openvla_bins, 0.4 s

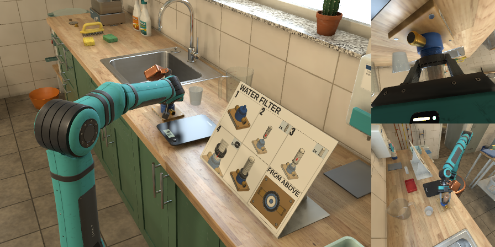R -76 -102 1584, -10 9 99, -99 6 -11, 58. Base. Camera 771, 0 -87 -50

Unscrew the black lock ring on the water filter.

127 127 128 128 84 103 112 128 128 128
